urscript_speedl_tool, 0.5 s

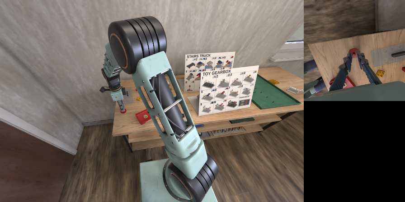R -210 564 447, 0 100 0, -26 0 97, 22. Base. Head -8 48. Camera 605, 0 74 67, 100 0 0

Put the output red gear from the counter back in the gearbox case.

speedl(in_tool([0.001, -0.002, 0.017, 0.00, 0.00, 0.00]), a=5)
rq_move(215)
set_base([0.000, 0.000, 0.000])
set_head([0.00, 0.00])
